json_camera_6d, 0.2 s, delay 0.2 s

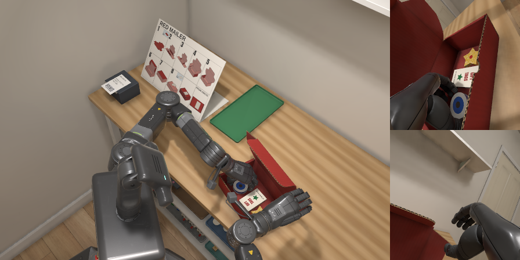R 300 213 1105, 58 3 81, 66 -61 -45, 44, tips 14 17 125, 21 76 125, 4 76 125, -12 77 122, -27 79 109. L 176 212 1390, 9 49 86, -96 -19 21, 55, tips 15 -9 124, 21 -79 126, 4 -79 126, -13 -72 121, -27 -91 109. Base. Camera 2045, -1 -63 -78
{"right": {"position": [0.300, 0.213, 1.105], "rotation": [-0.481, -0.794, 0.373, 0.656, -0.608, -0.448], "gripper": 0.044, "thumb": [0.014, 0.017, 0.125], "index": [0.021, 0.076, 0.125], "middle": [0.004, 0.076, 0.125], "ring": [-0.012, 0.077, 0.122], "little": [-0.027, 0.079, 0.109]}, "left": {"position": [0.176, 0.212, 1.390], "rotation": [-0.268, 0.849, -0.456, -0.959, -0.189, 0.211], "gripper": 0.055, "thumb": [0.015, -0.009, 0.124], "index": [0.021, -0.079, 0.126], "middle": [0.004, -0.079, 0.126], "ring": [-0.013, -0.072, 0.121], "little": [-0.027, -0.091, 0.109]}, "base": [0.000, 0.000, 0.000]}

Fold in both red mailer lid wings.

{"right": {"position": [0.310, 0.217, 1.098], "rotation": [-0.473, -0.827, 0.303, 0.747, -0.559, -0.359], "gripper": 0.044, "thumb": [0.015, 0.018, 0.125], "index": [0.021, 0.076, 0.125], "middle": [0.004, 0.076, 0.125], "ring": [-0.012, 0.077, 0.122], "little": [-0.028, 0.078, 0.109]}, "left": {"position": [0.173, 0.183, 1.353], "rotation": [-0.128, 0.868, -0.479, -0.989, -0.079, 0.122], "gripper": 0.060, "thumb": [0.014, -0.010, 0.125], "index": [0.021, -0.085, 0.126], "middle": [0.004, -0.084, 0.126], "ring": [-0.013, -0.084, 0.121], "little": [-0.028, -0.093, 0.108]}, "base": [0.000, 0.000, 0.000]}
